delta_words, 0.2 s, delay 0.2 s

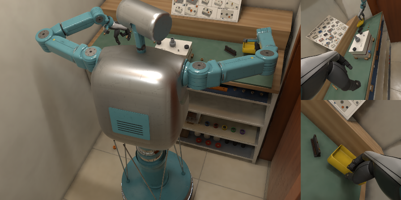R 499 1112 1303, 0 100 0, 36 0 93, 0, tips 16 40 124, 24 52 124, 5 54 125. L -253 981 1339, 0 100 -1, -86 0 -51, 28, tips 16 -17 125, 15 -76 126, 6 -43 74. Base. Camera 1984, -8 74 66, 99 10 0

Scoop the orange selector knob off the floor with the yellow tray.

R left 5 up 19 near 2 tipaway 0t502526488i495484491m500490494 L right 0 open 1t500500500i500500500m500500499
